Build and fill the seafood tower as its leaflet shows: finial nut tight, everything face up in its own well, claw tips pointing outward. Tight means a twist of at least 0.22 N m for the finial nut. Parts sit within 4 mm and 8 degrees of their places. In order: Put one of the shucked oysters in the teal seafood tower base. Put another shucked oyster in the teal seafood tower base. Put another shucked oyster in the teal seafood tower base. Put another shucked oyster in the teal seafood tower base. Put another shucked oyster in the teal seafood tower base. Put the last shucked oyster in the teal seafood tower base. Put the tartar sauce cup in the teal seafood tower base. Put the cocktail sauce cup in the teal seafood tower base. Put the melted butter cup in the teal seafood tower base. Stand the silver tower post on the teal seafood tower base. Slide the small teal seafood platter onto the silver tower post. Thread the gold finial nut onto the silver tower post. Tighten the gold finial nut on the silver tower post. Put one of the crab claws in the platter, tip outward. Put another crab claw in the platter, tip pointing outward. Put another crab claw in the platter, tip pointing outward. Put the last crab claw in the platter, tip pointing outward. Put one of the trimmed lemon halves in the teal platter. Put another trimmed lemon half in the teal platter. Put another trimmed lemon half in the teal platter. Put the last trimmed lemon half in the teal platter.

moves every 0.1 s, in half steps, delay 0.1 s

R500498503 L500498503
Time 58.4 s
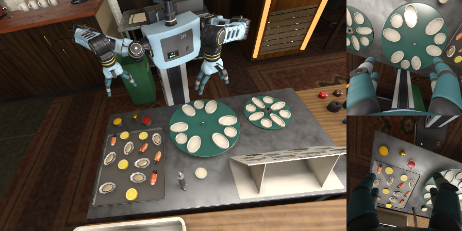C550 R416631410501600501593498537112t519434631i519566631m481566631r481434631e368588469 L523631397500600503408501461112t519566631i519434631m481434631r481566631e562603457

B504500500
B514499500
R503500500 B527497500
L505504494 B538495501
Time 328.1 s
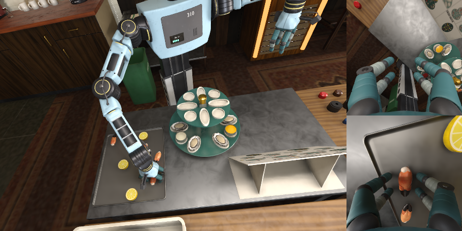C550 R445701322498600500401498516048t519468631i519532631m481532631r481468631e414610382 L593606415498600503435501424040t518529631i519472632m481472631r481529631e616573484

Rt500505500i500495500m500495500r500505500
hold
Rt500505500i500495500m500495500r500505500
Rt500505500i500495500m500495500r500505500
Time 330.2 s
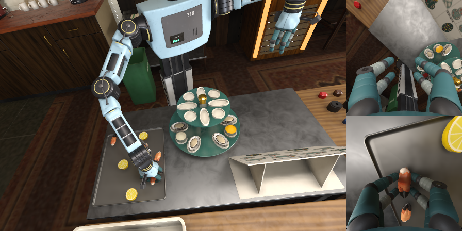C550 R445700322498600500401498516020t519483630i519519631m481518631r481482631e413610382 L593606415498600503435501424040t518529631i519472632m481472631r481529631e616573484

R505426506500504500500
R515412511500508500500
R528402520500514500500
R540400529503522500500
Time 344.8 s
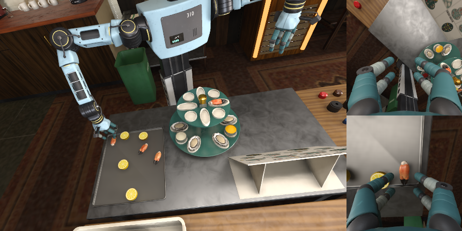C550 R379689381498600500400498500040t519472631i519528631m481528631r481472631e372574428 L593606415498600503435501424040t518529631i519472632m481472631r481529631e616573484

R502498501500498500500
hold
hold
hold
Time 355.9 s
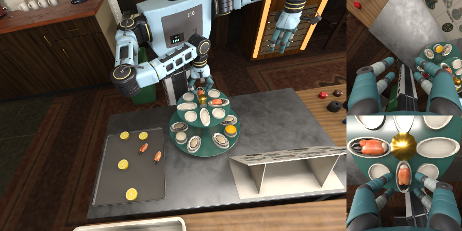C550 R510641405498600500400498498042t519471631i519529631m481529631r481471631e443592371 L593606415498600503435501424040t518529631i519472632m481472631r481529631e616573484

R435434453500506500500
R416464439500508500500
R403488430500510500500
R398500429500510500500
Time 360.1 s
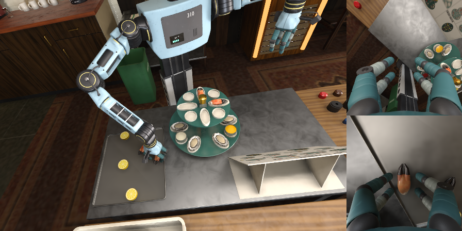C550 R447700349498600500405498532045t519470631i519531631m481531631r481469631e398603388 L593606415498600503435501424040t518529631i519472632m481472631r481529631e616573484

Rt500504500i500495500m500495500r500504500
hold
Rt500504500i500495500
Rt500504500i500495500m500495500r500504500
Rt500504500i500495500m500495500r500504500
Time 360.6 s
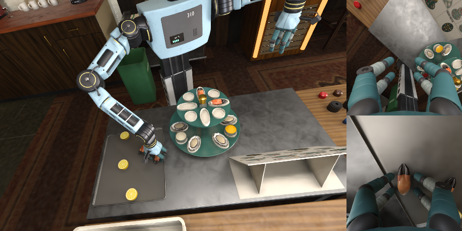C550 R447700349498600500405498532037t519473631i519527631m481527631r481472631e398603388 L593606415498600503435501424040t518529631i519472632m481472631r481529631e616573484

R499500502t500504500i500495500r500504500
Rt500504500i500495500m500495500r500504500
Rt500504500i500495500m500496500r500504500
Rt500504500i500495500m500496500r500504500
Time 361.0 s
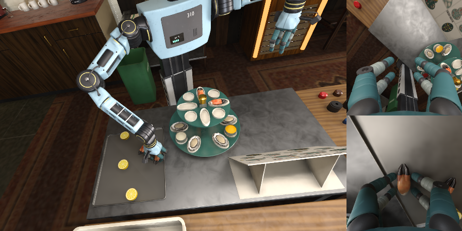C550 R447701349498600500405498532027t519478631i519521631m481522631r481476631e398603388 L593606415498600503435501424040t518529631i519472632m481472631r481529631e616573484

Rt500499500i500499500m500496500r500504500
Rm500496500r500504500
Rm500496500r500504500
Rt500502500i500496499m500498500r500501500
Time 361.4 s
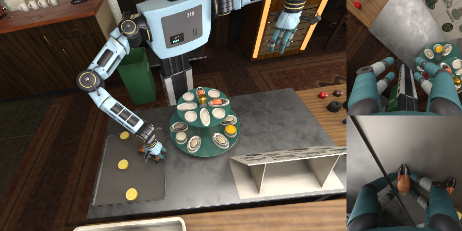C550 R447701349498600500405498532026t519478631i519520631m481518631r481480631e398603388 L593606415498600503435501424040t518529631i519472632m481472631r481529631e616573484

Rt500506499i500490497m500492497r500507498
Rt500508498i500487496m500489496r500511497
Rr500511496
Rt500507498m500490496r500511496
Ri500488496m500490496
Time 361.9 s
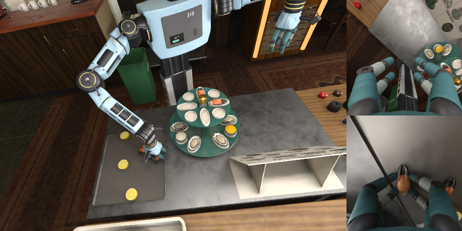C550 R447701349498600500405498532022t519480631i519518631m481516631r481481631e398603388 L593606415498600503435501424040t518529631i519472632m481472631r481529631e616573484

Rt500507498m500489496
R502498504r500511496
Rt500508498
Ri500487496m500489496r500512496
Ri500487495m500488496
R500500500i500486495
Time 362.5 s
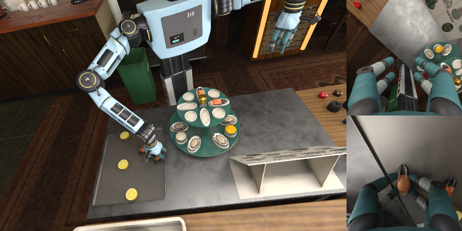C550 R447701349498600500405498532021t519480631i519518631m481516630r481482631e398603388 L593606415498600503435501424040t518529631i519472632m481472631r481529631e616573484

Rt500508497m500488495r500513495
Rt500509497
R499494502i500485494m500487495
R500486503r500514495
R499472504
R499456504t500509497i500484494m500486495
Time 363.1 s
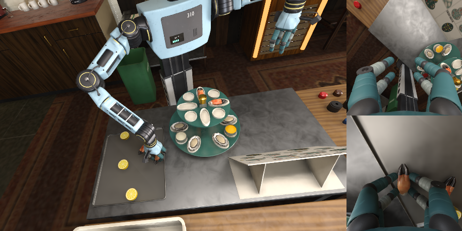C550 R448699349498600500405498532021t519480630i519517631m481516630r481482630e398603388 L593606415498600503435501424040t518529631i519472632m481472631r481529631e616573484

R501436506
R506416505500498500500
R515404506500496500500
R529398508502494501500
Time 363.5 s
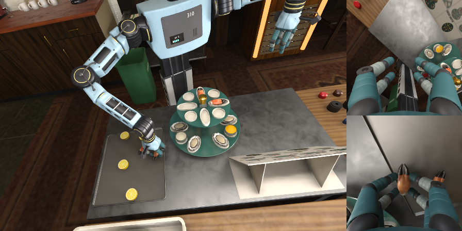C550 R448688349498600500405499531021t519480630i519517631m481516630r481482630e394599389 L593606415498600503435501424040t518529631i519472632m481472631r481529631e616573484

R539398508503494500500
R546400508503492500500
R549400511502492501500
R553400512500492500500
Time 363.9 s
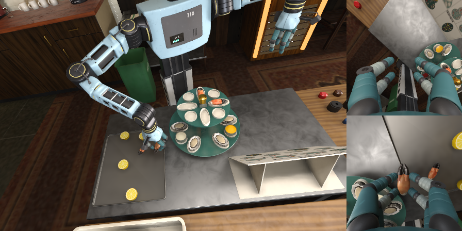C550 R454672351499600500404499527021t519480630i519517631m481515630r481482630e393595389 L593606415498600503435501424040t518529631i519472632m481472631r481529631e616573484

R551398512500492500500
R548398512500492500500e521476478
R551400512502492501500
R558404515502490501500
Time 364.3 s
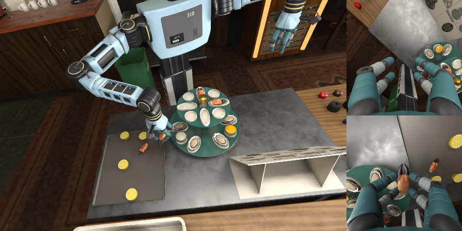C550 R463655352499600499403499523021t519480630i519517631m481515630r481482630e395592387 L593606415498600503435501424040t518529631i519472632m481472631r481529631e616573484

R570414519502488501500
R582428523500488500500
R592444530501486498500
R597460533501486498500
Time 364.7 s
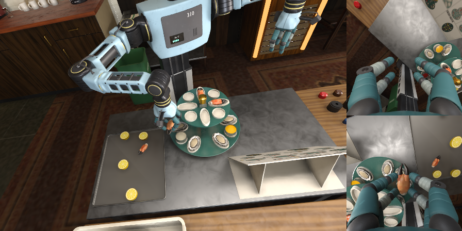C550 R475641355498600500401498517021t519480630i519517631m481515630r481482630e403589381 L593606415498600503435501424040t518529631i519472632m481472631r481529631e616573484

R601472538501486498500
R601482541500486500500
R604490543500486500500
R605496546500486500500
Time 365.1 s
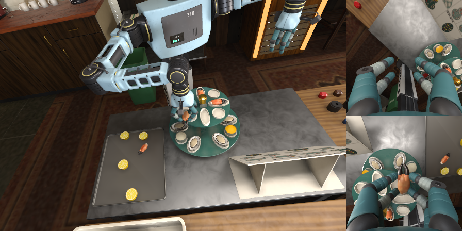C550 R492636361498600500400498508020t519480630i519517631m481515630r481482630e417589374 L593606415498600503435501424040t518529631i519472632m481472631r481529631e616573484

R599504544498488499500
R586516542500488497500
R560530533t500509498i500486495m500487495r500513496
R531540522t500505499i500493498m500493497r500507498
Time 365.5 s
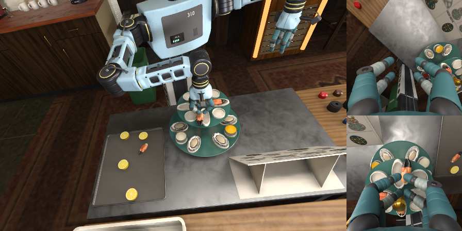C550 R508638368498600500400498501000t519488628i519504626m481505627r481492627e433590371 L593606415498600503435501424040t518529631i519472632m481472631r481529631e616573484

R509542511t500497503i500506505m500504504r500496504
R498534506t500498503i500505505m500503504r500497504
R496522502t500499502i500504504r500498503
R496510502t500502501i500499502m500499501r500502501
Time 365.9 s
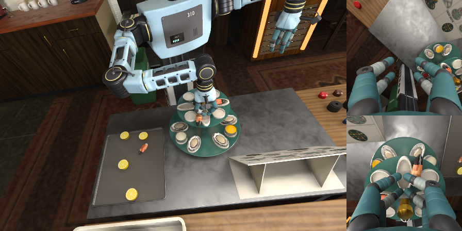C550 R511644370498600500400498500003t519487630i519507630m481508630r481490630e436593371 L593606415498600503435501424040t518529631i519472632m481472631r481529631e616573484

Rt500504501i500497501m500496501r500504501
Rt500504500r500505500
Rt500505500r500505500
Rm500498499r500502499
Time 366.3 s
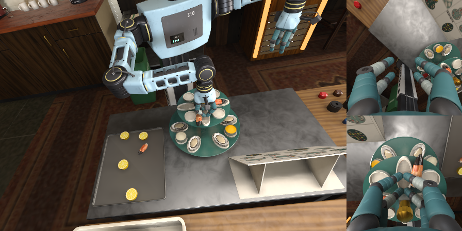C550 R511645370498600500400498500000t519491631i519505631m481506632r481492632e436593371 L593606415498600503435501424040t518529631i519472632m481472631r481529631e616573484

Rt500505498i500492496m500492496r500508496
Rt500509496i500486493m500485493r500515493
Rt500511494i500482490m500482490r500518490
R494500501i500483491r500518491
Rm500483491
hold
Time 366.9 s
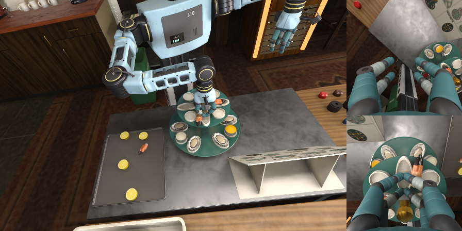C550 R511645370499600500400499500000t519494630i519504631m481505631r481494631e436593371 L593606415498600503435501424040t518529631i519472632m481472631r481529631e616573484

hold
hold
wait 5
R497490500t500509496i500485492m500485492r500516492
R497484500t500503498i500493496m500493496r500508496
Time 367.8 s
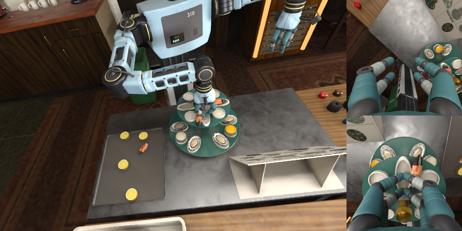C550 R511645370499600500400499500000t519494630i519504631m481505631r481494631e435594371 L593606415498600503435501424040t518529631i519472632m481472631r481529631e616573484

R493476503500504500500t500493500i500508499m500507499r500494499
R485476507500508500500t500494501i500508500m500508500r500494500
R479482509500514500500t500484501i500519501m500518500r500483500e484486498
R475490511500516500500t500494501i500508501m500508501r500493501
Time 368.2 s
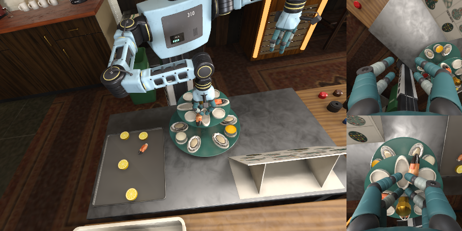C550 R510642370499600500400499503006t519488631i519510630m481510631r481490631e435592371 L593606415498600503435501424040t518529631i519472632m481472631r481529631e616573484

R474496508500516500500t500486500i500516500m500516500r500484500
R477498508500514500500t500497500i500505500m500505500r500495500
R483500507500512500500t500489500i500512500m500512500r500488500
R488500506502510501500r500492500
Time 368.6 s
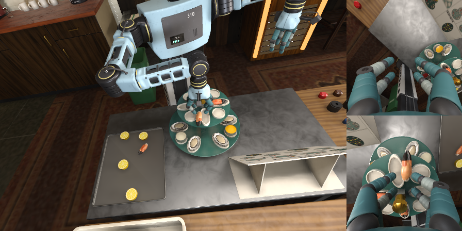C550 R506641371499600500401499512031t519476631i519523631m481523631r481477631e431591371 L593606415498600503435501424040t518529631i519472632m481472631r481529631e616574484

R492500504
hold
R496500502
hold
hold
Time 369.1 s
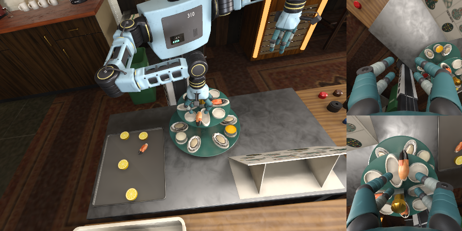C550 R505641372498600501401498515045t519469631i519530631m481530631r481469631e430591371 L593606415498600503435501424040t518529631i519472632m481472631r481529631e616574484

R497510500
R497520500
R498528499
R497530500
R499526502
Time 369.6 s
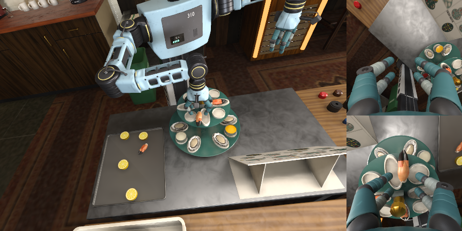C550 R505644372498600501401498515045t519469631i519530631m481531631r481469631e430592371 L593606415498600503435501424040t518529631i519472632m481472631r481529631e616574484

R499522502
R499514502
R498508503
hold
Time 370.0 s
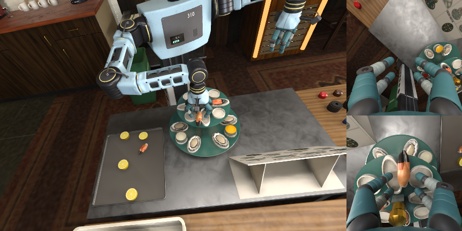C550 R505648372498600501401498515045t519469631i519530631m481531631r481469631e430594372 L593606415498600503435501424040t518529631i519472632m481472631r481529631e616574484

hold
R497500500
Rt500505500i500495500m500495500r500505500
hold
Rt500506500i500495500m500495500r500505500
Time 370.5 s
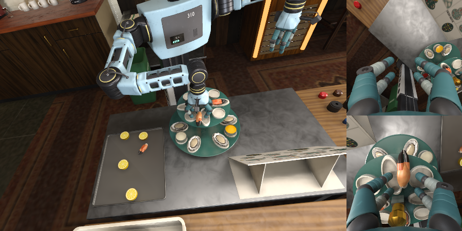C550 R505648372498600501401498515044t519470631i519530631m481530631r481470631e430594372 L593606415498600503435501424040t518529631i519472632m481472631r481529631e616574484

Rt500506500i500494500m500495500r500505500
Rt500506500i500494500m500495500r500505500
Rt500506500i500494500m500494500r500505500
Rt500506500i500494500m500494500r500505500
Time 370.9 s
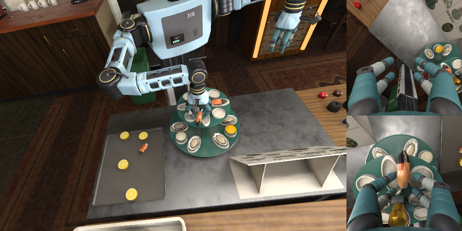C550 R505648372498600501401498515029t519478631i519523631m481524631r481476631e430594372 L593606415498600503435501424040t518529631i519472632m481472631r481529631e616574484

Rt500501500i500494500m500494500r500505500
Ri500499500m500494500r500505500
Rm500495500r500505500
Ri500500499m500494500r500505500
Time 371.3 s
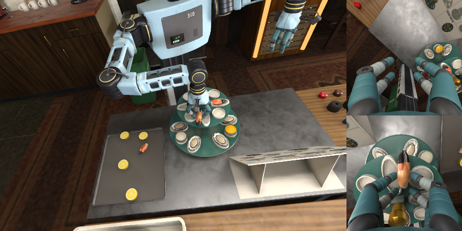C550 R505648372498600500401498515024t519479632i519520632m481517631r481481631e430594372 L593606415498600503435501424040t518529631i519472632m481472631r481529631e616574484

Rm500494500r500505500
Rm500494500r500505500
Rm500494500r500505500
Rm500494500r500505500
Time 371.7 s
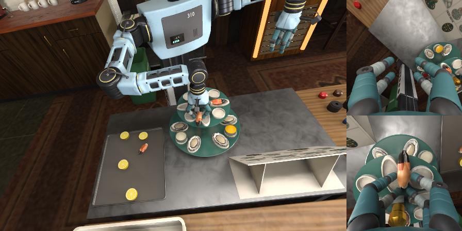C550 R505648372498600500401498515025t519479632i519521631m481511631r481487631e430594372 L593606415498600503435501424040t518529631i519472632m481472631r481529631e616574484

Rm500495500r500505500
Rr500505500
R499494502t500502499r500501499
R499488502t500506498i500493498m500494497r500505497
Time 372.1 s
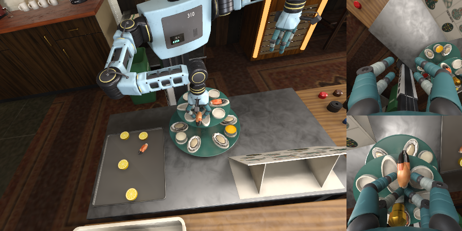C550 R505648372498600501401498515025t519479632i519521631m481506632r481492631e430594372 L593606415498600503435501424040t518529631i519472632m481472631r481529631e616574484

R500480503498498499500t500509497i500488496m500489494r500510495
R502476504498496499500t500510497i500485495m500487493r500513494
R507480510500490500500
R514488515500486500500t500508497
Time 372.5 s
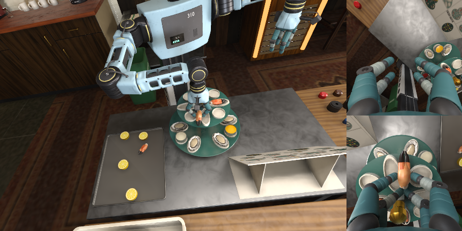C550 R505646372499600500401499514022t519482631i519520631m481504631r481493630e430593371 L593606415498600503435501424040t518529631i519472632m481472631r481529631e616574484

R520494517500484500500
R520498517500484500500
R517500515500484500500
R513502512500486500500
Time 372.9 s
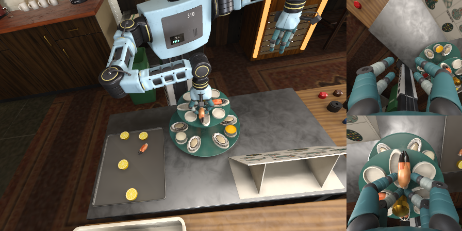C550 R508644374498600500400498506022t519482630i519520631m481504631r481493630e433593371 L593606415498600503435501424040t518529631i519472632m481472631r481529631e616574484

R509506509
R503508507
R499506504
hold
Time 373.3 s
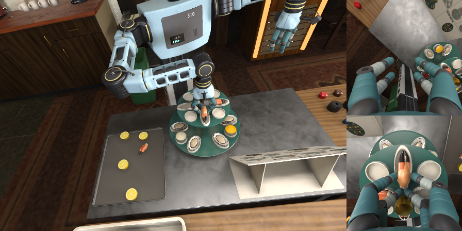C550 R510645375498600500400498500022t519482630i519520631m481504631r481493630e435593371 L593606415498600503435501424040t518529631i519472632m481472631r481529631e616574484

hold
hold
R499502502500500507500
R500504500499500514500
R502506501499500522500
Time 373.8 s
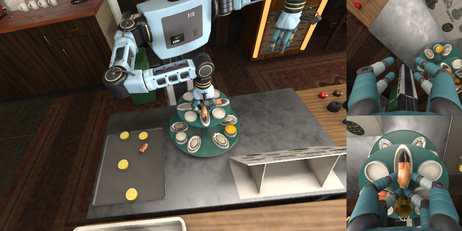C550 R510646376497600500400497500022t519482630i519520631m481504631r481493630e436593371 L593606415498600503435501424040t518529631i519472632m481472631r481529631e616574484

R502508501498500523500
R503508502498500520500
R500504503499500514500
R499502502499500509500
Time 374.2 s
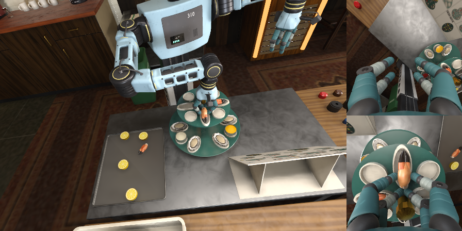C550 R511647376485599500401485500022t519482630i519520631m481504631r481493630e443593371 L593606415498600503435501424040t518529631i519472632m481472631r481529631e616574484

Rt500505499i500489497m500491496r500509496
Rt500502500i500496499m500497499r500503499
R497498500500500500500t500499500i500501500m500501500r500499500
Rt500497500i500504500m500503500r500497500
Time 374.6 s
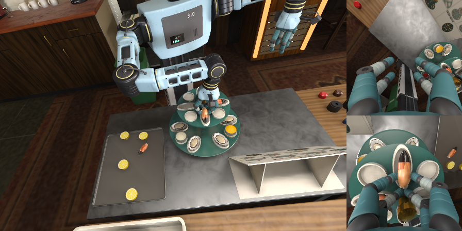C550 R511647376481598499402481500022t519481631i519520631m481505631r481493631e445593371 L593606415498600503435501424040t518529631i519472632m481472631r481529631e616574484

Rt500495500i500505500m500505500r500495500
Rt500485500i500515500m500523500r500480500
Rt500484500i500511500m500523500r500480500
Rt500491500i500505500
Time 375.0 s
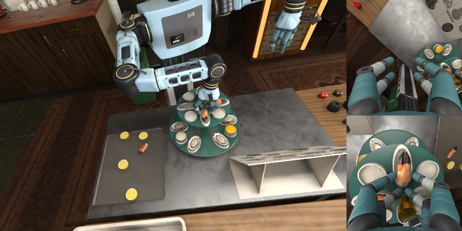C550 R511647376481598499402481500034t519475631i519526631m481511631r481487631e445592371 L593606415498600503435501424040t518529631i519472632m481472631r481529631e616574484

Rt500501500i500499500
Rt500504500
Rt500504500
hold
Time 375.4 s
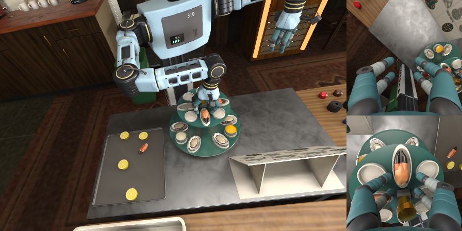C550 R511647376481598499402481500046t519469631i519531631m481530631r481471631e445592371 L593606415498600503435501424040t518529631i519472632m481472631r481529631e616574484

Rt500501500
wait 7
R497500498501500496500t500499500r500499500
R497500493500500493500i500501500m500501500
R497500488500500490500
